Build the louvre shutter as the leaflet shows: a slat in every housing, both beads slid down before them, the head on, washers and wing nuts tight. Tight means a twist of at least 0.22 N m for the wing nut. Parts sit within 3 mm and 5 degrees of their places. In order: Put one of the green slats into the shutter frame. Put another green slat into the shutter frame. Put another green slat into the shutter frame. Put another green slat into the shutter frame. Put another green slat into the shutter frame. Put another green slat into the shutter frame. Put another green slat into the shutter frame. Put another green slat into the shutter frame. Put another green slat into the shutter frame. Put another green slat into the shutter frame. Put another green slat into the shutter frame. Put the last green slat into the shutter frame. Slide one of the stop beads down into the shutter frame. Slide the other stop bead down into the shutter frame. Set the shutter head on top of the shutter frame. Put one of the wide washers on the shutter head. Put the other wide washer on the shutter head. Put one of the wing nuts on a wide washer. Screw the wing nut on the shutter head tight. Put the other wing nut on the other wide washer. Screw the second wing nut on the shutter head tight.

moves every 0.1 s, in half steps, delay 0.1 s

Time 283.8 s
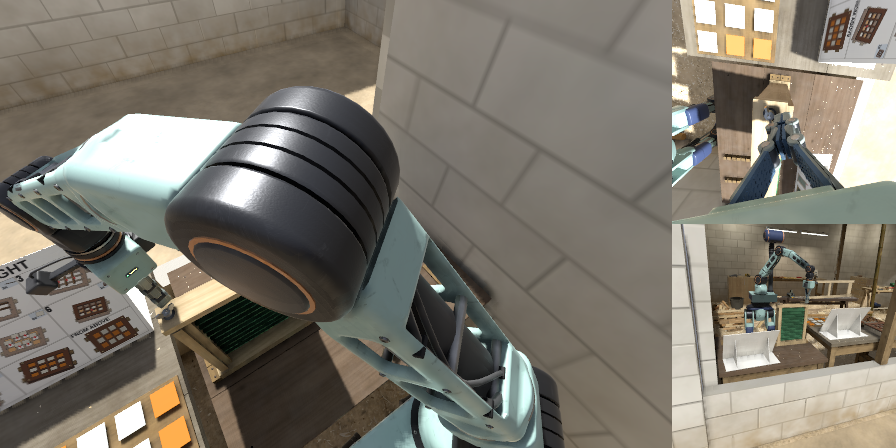C552 R421632311499600501416499555000e495530277

R538500481500464497500
R533500470500464497500
R517498461500464500500
R502500457499464498500
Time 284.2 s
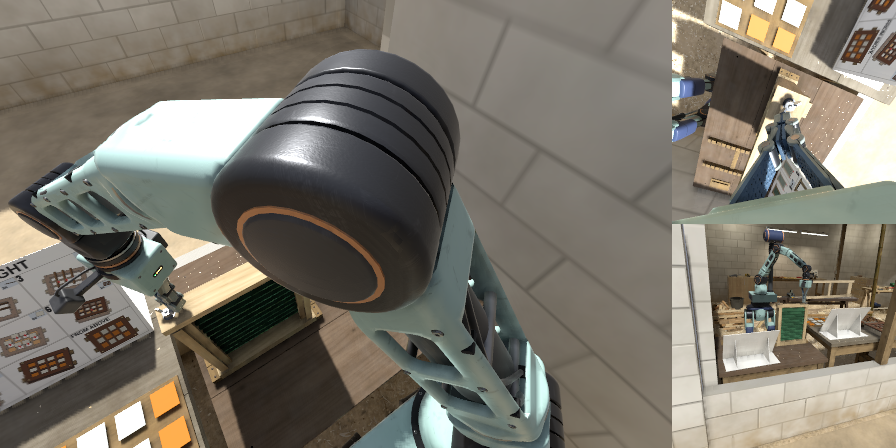C552 R428632307499600501405499530000e502525276

R485500457499464498500
R468502468499464498500
R458502485500464500500
R453502499500464500500
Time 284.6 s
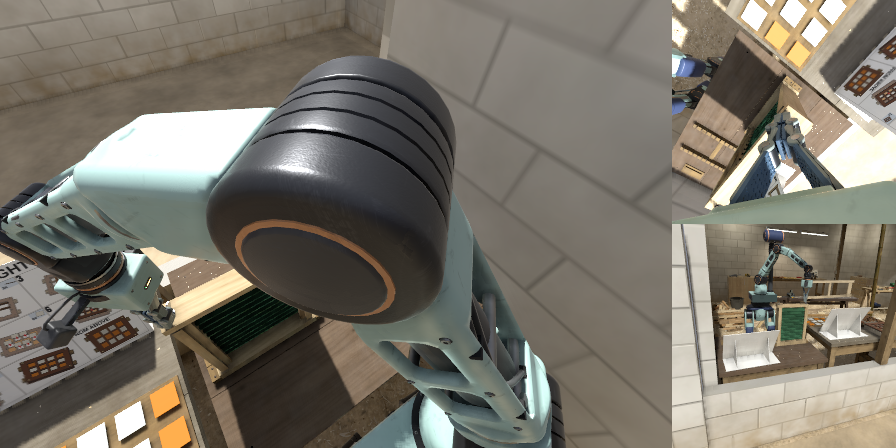C552 R425632300500600501400500503000e501525275

R451500507498464501500
R472502529500466500500
R488500542498466501500
R499498547500464500500
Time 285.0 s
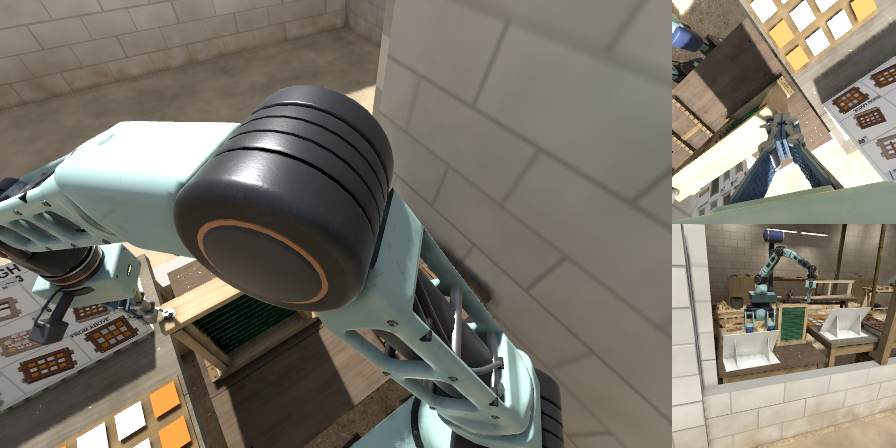C552 R417632303500600501403500477000e496530278

R514500541500464500500
R531500530501464502500
R532500522501472502500
R520500511
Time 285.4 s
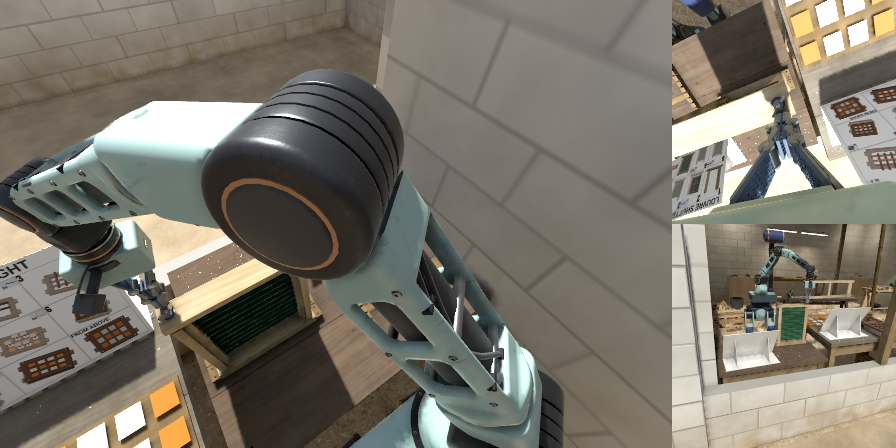C552 R421632311499600501412500452000e497530283

hold
hold
hold
R517500493500484500500
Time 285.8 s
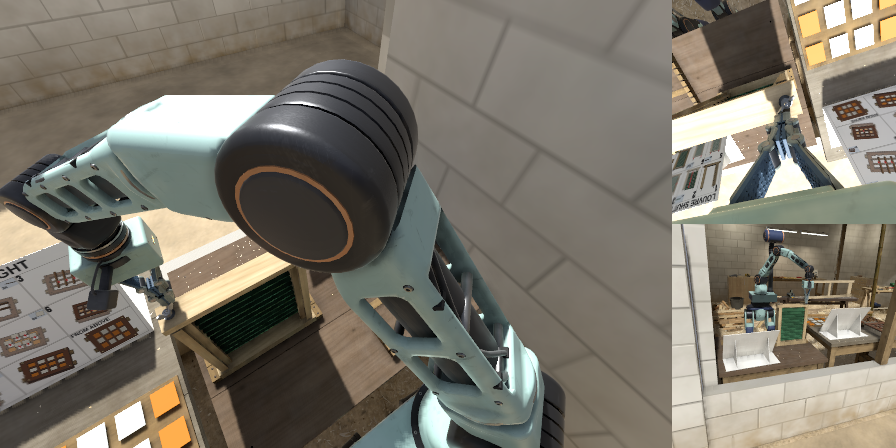C552 R422632311499600501414500450000e499529284

R531500486500470500500
R536500475499466498500
R529500465500464497500
R509500457500464500500
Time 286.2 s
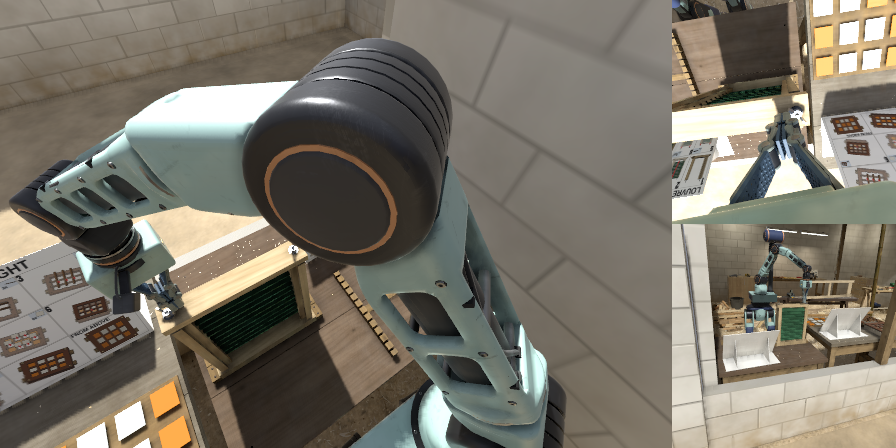C552 R428632308499600500426500433000e503526283

R488500458500464500500
R473500465499464498500
R463502465499464498500
R457500484500464500500
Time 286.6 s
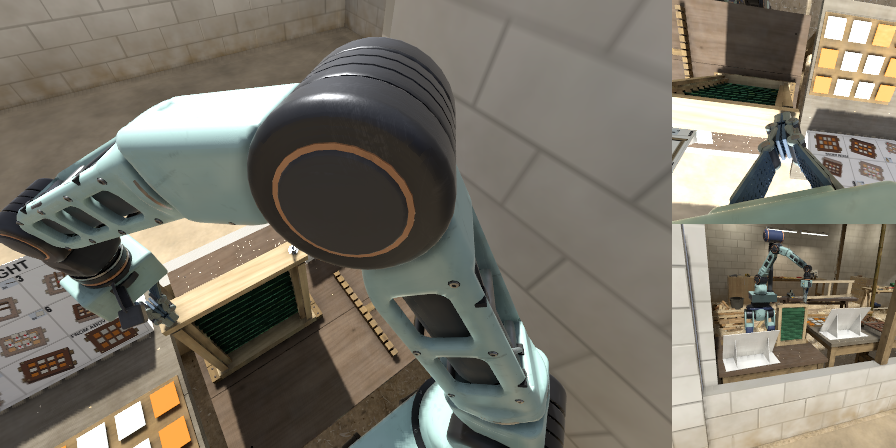C552 R425632300500600501447500415000e504525282

R458500510500464500500
R466500531498464501500
R479502536498466501500
R494500543500464500500
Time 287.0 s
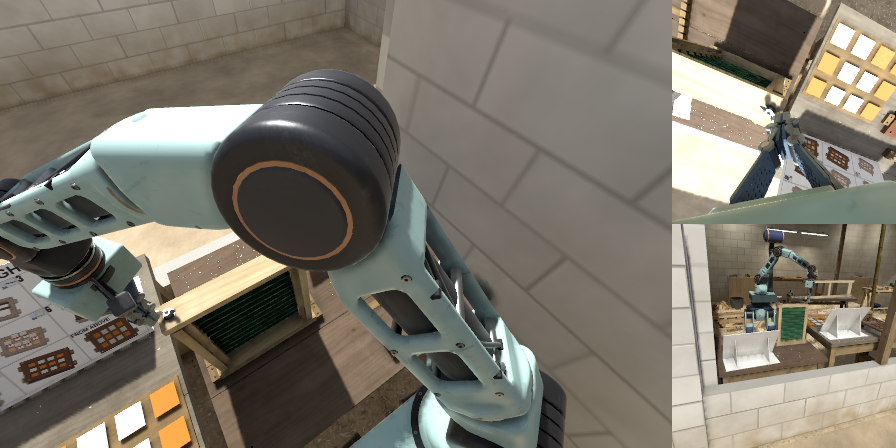C552 R417632302500600500472500404000e498530285

R506500544501464502500
R522500536501466502500
R537500518500466500500
R544498504502464499500
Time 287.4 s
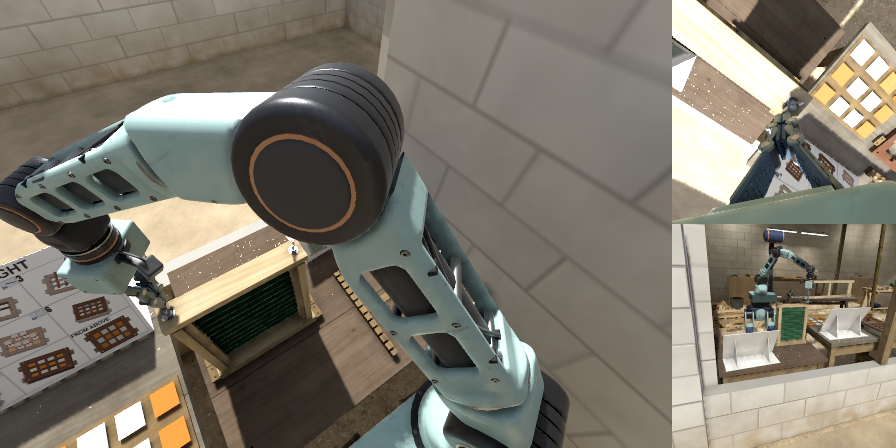C552 R420632310499600500498500400000e499531290

R547500494502464499500
R534500476500466500500
R520500462500464497500
R505500455500464497500
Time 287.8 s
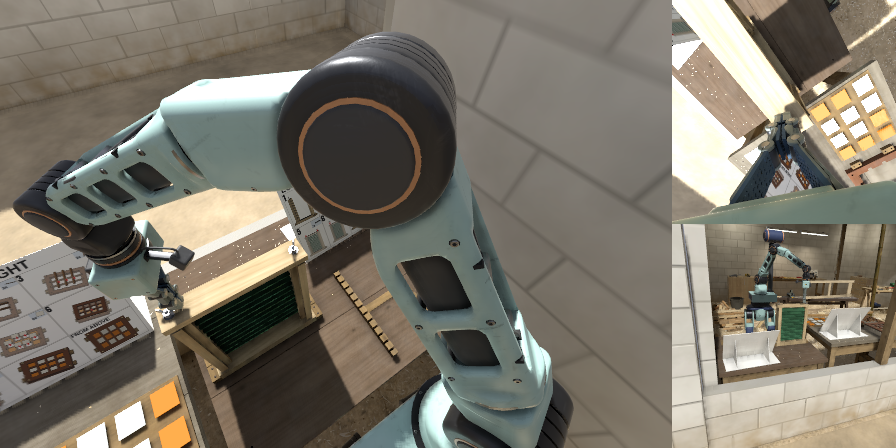C552 R428632308498600501524501403000e506527290

R496502449499464498500
R475498464500464500500
R463502475499464498500
R455502492500464500500
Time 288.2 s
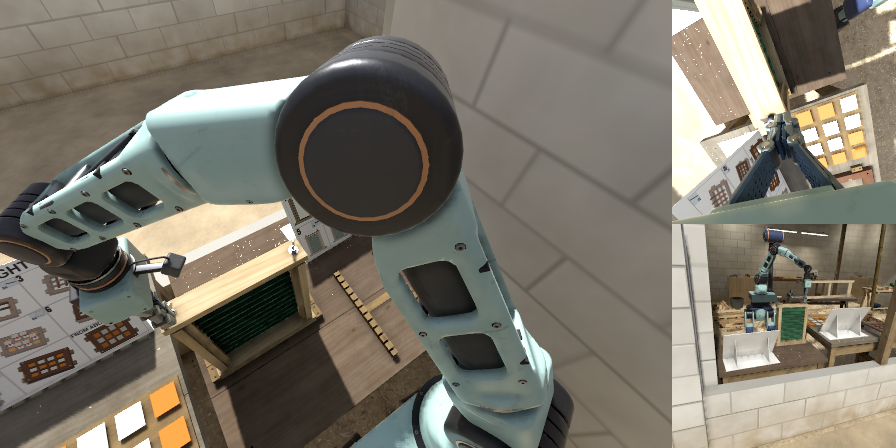C552 R425632300500600501549501413000e505527288

R460502513500466500500
R467500530498466501500
R473500538500464503500
R494500541501464502500
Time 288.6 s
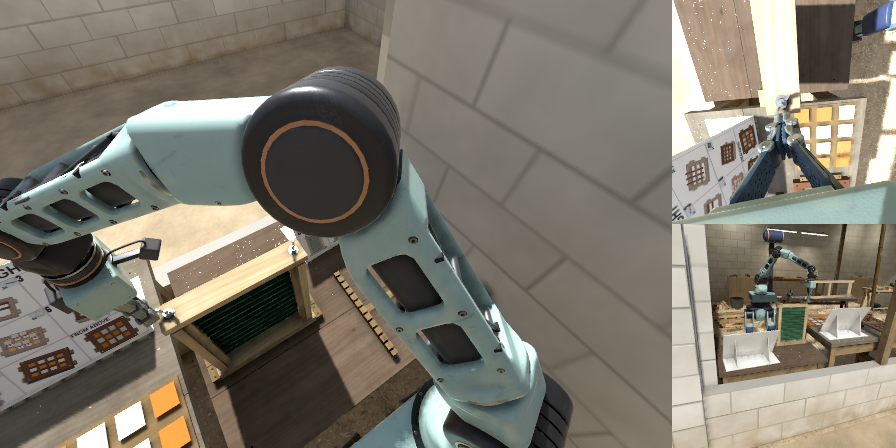C552 R417632303500600500571500429000e500532292

R515500539502464499500
R528500534502466499500
R537500525500466500500
R542498505500464500500
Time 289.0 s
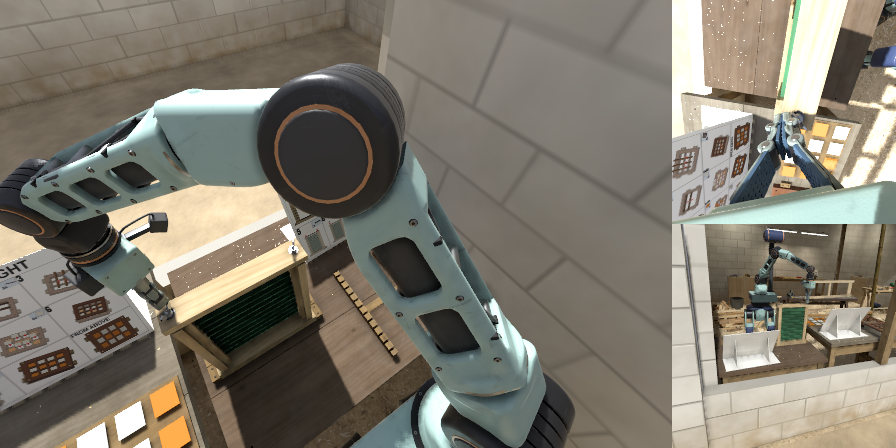C552 R421632310500600500587500451000e501533297

R541498489500464500500
R535500473502464499500
R525502463502466499500
R504500456499466498500
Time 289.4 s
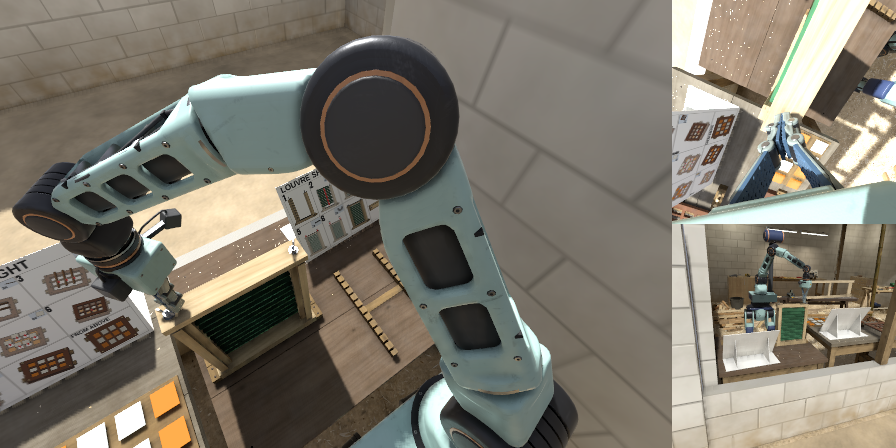C552 R428632307499600501597502476000e508529297

R494500453498466497500
R493488469499478498500
R494480492500492500530
R481482518
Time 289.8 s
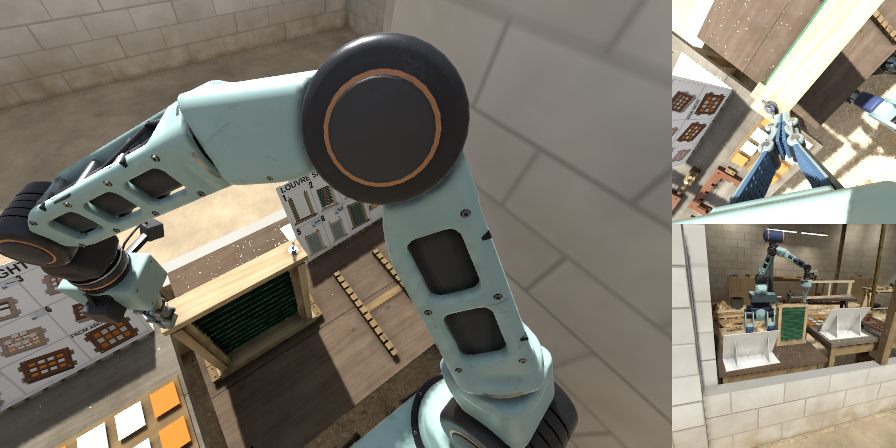C552 R427631300500600501600501495000e508528295

R470490533
R477496526
R491498508
hold
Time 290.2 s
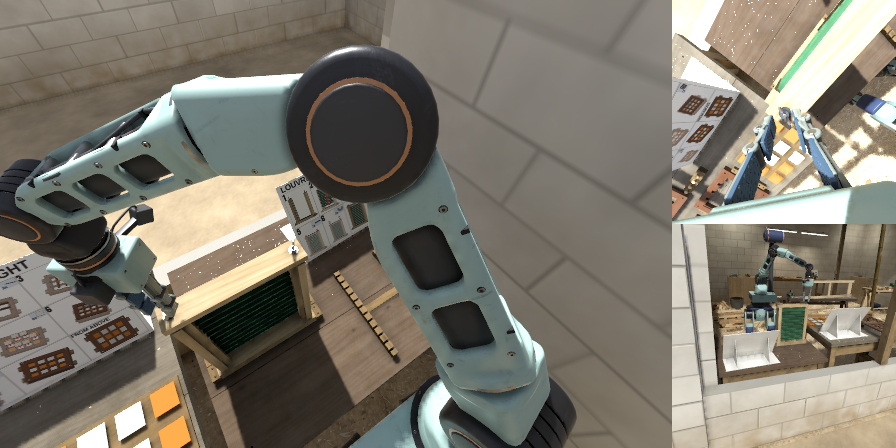C552 R423629305500600501600500495030e506531297

hold
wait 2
R500500500
hold
hold
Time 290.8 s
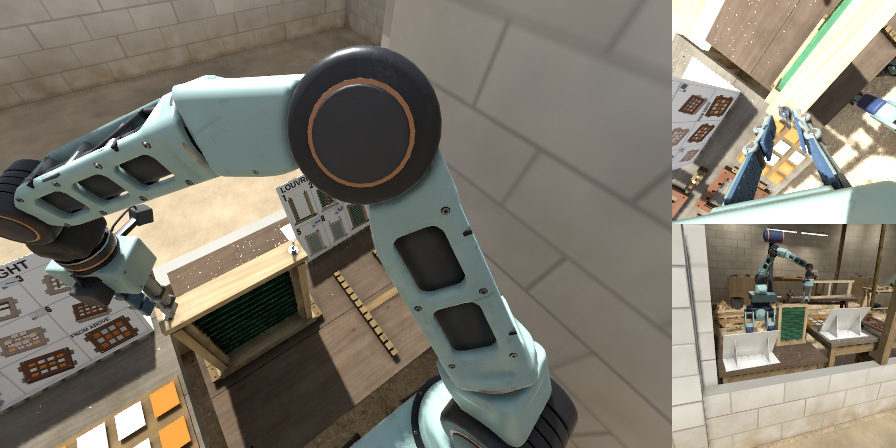C552 R423628305499600501600501495030e506531297

R500516503
R500528503
R500528503
R500518500
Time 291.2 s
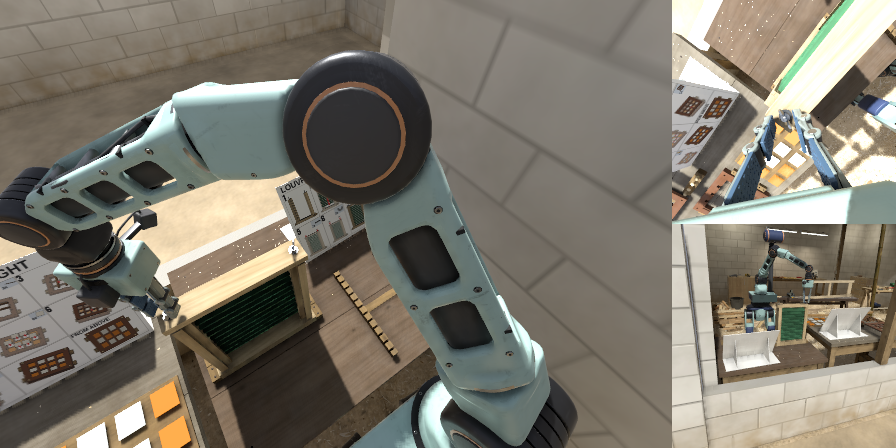C552 R423632305499600501600501495030e505532298

R502510499
hold
hold
R500500500500500500470
R500500500
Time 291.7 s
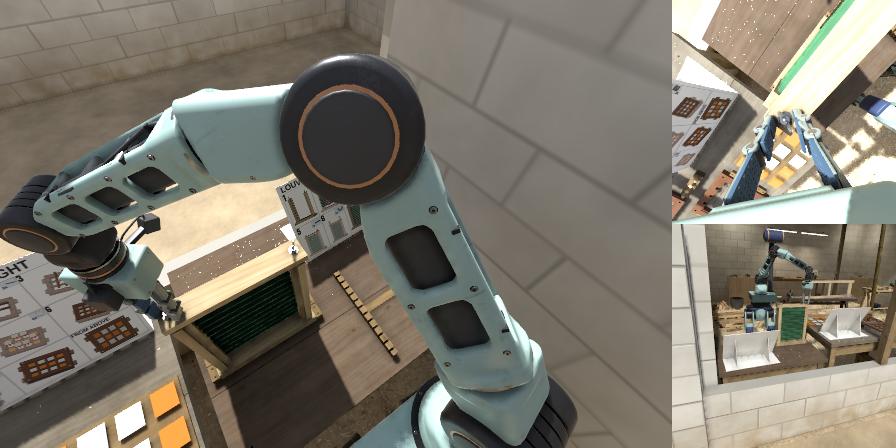C552 R423634305499600501600501495030e505532298

hold
hold
hold
hold
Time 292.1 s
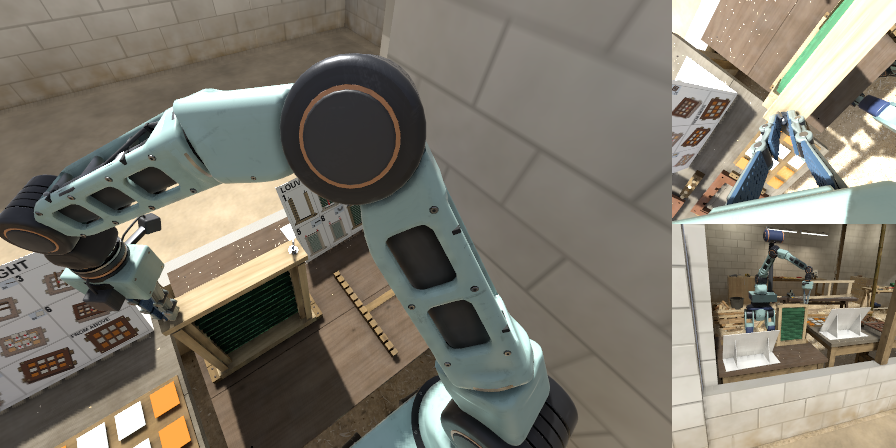C552 R423634305500600501600500495014e504532298

R497498502500508500500
R498498501500544500500
R497500500498584501500
R497500500500604503500
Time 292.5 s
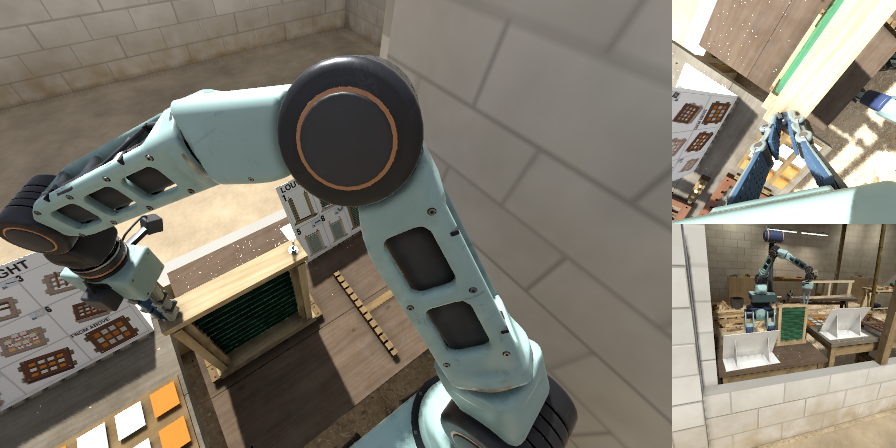C552 R423634305500600501598500482013e504532297

R497500500501606502500
R497500500500608500500
R497500500498608501500
R497500500498606501500
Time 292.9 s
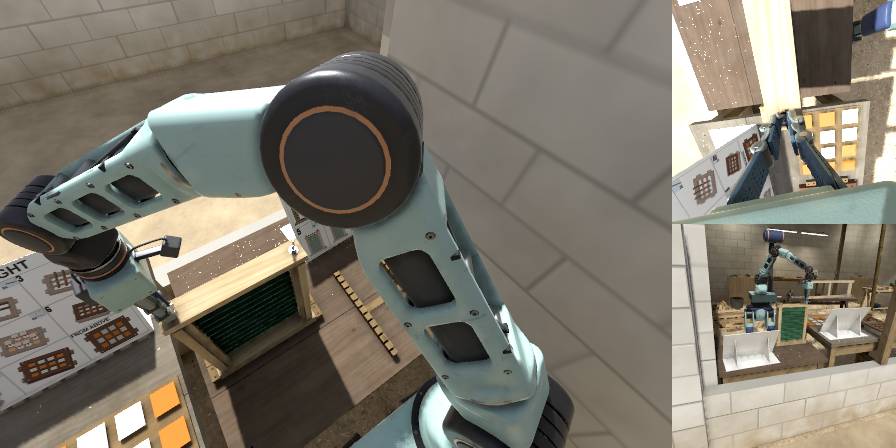C552 R423634305500600501556501417013e502530292

R497500500501606502500
R497500500501608502500
R497500500500606500500
R497500500498606501500
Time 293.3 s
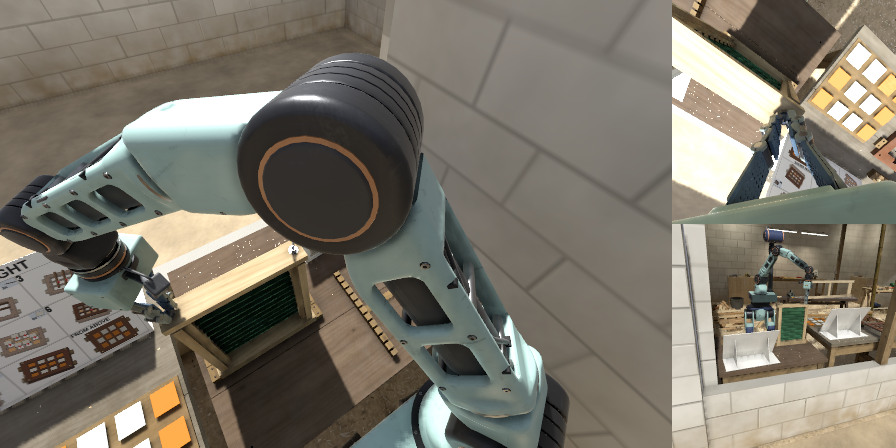C552 R423634305500600501480501402013e501529286

R497500500500606503500
R497500500501608502500
R497500500501606502500
R497500500501608502500
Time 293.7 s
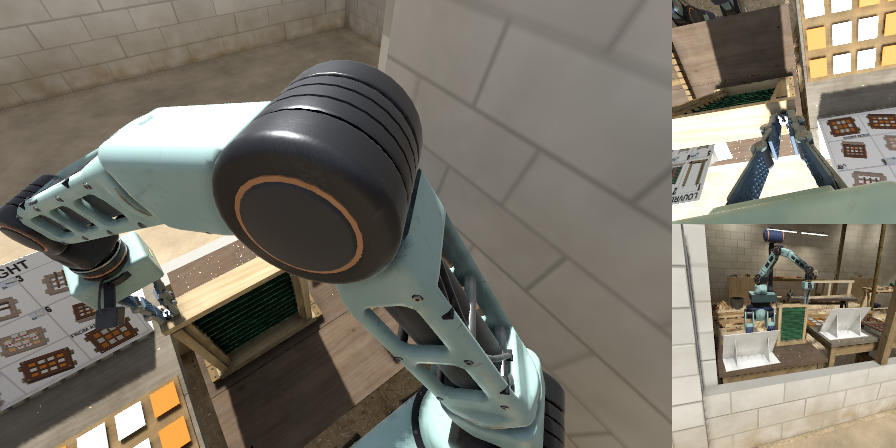C552 R423634305500600500416500446013e499528281

R497500500501606502500
R498500501500606503500
R498500501500602503500
R498500501501564502500
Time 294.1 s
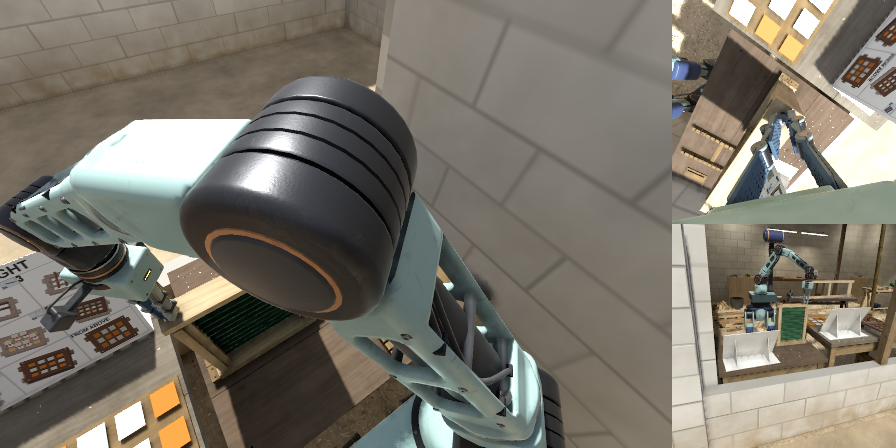C552 R423634305500600500403500522013e497528276

hold
R498500501500506500500
hold
hold
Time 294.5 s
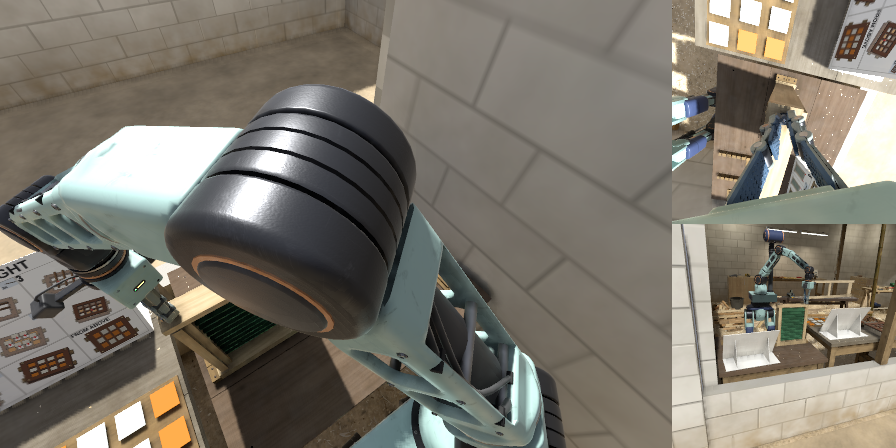C552 R423634305500600501412499548013e497528274

R498500501500502500517
hold
hold
hold
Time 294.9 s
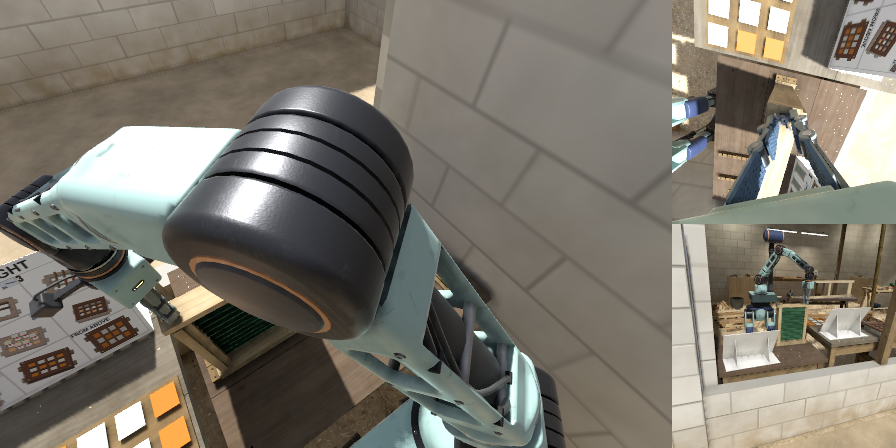C552 R423634305500600501413500549026e497528274

R500496500500500500520
R500470500
R500438500
R500414500
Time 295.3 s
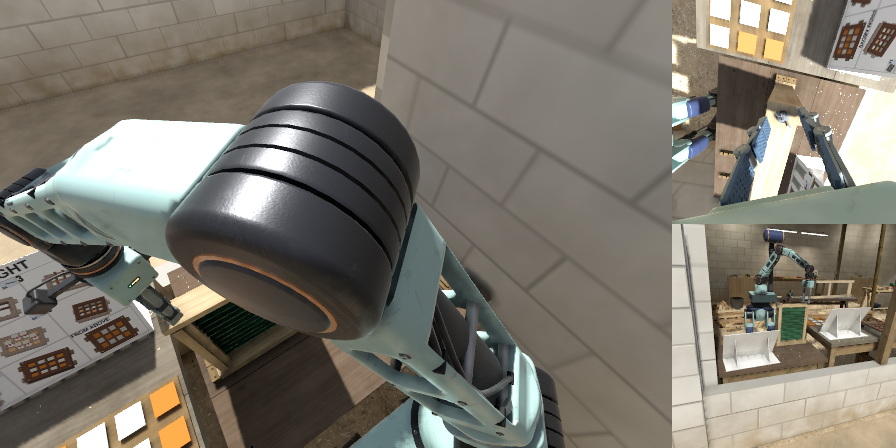C552 R423629305500600501413499549050e497528274

R500408500
R500422500
R500440500
R500468500
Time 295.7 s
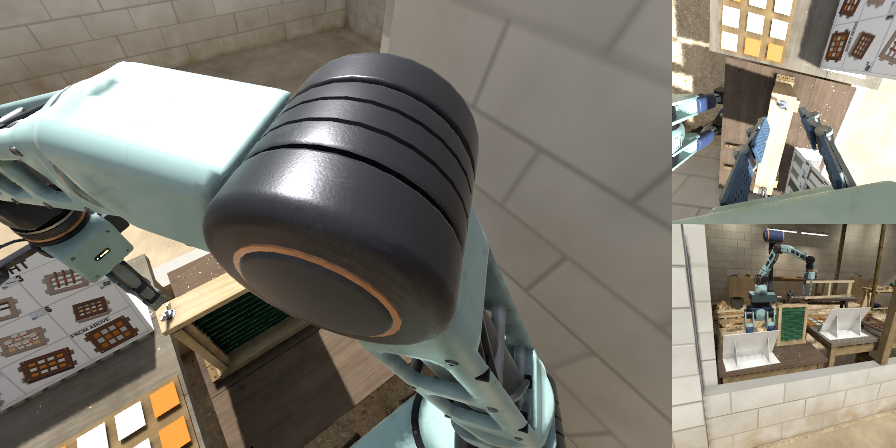C552 R423612305499600501413499549050e502524272

hold
hold
hold
R500500500
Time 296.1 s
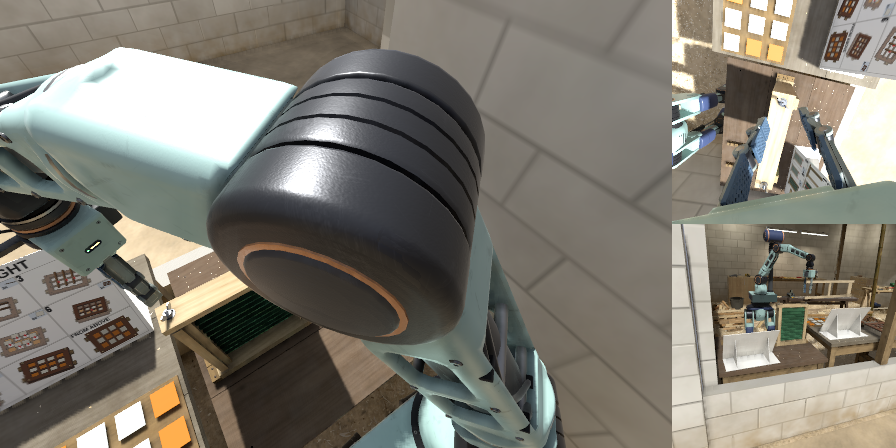C552 R423609305500600500413499548050e503524272

hold
hold
hold
hold
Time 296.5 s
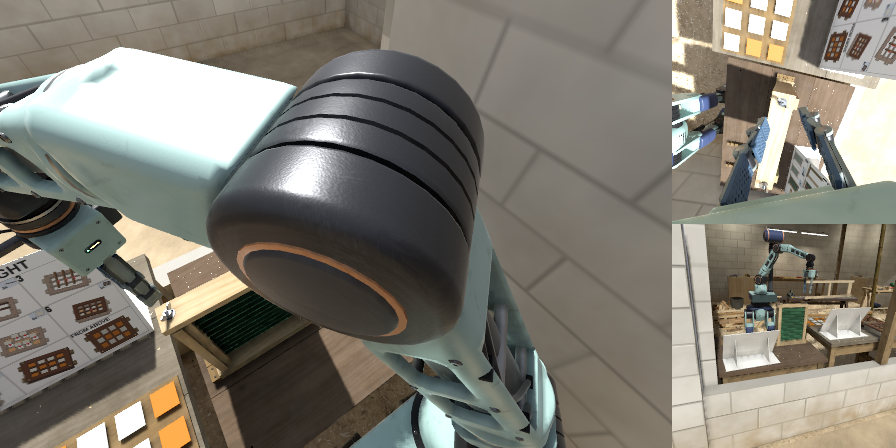C552 R423609305500600500413500548050e503524272

hold
hold
hold
hold
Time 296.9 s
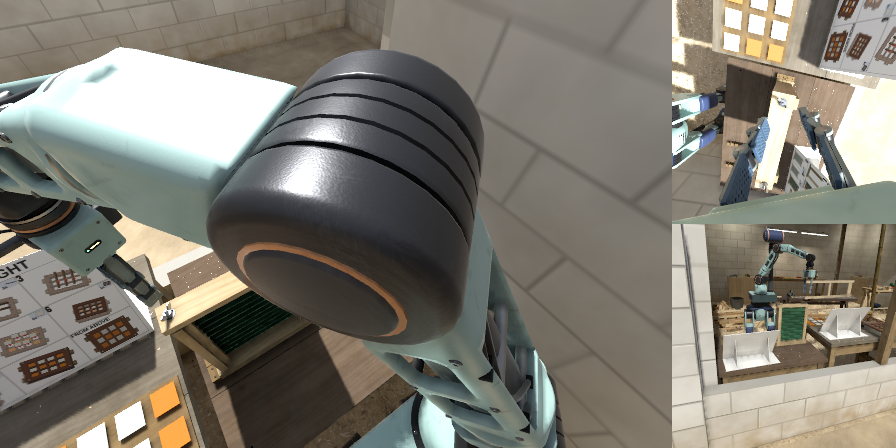C552 R423609305500600500413500548050e503524272

done
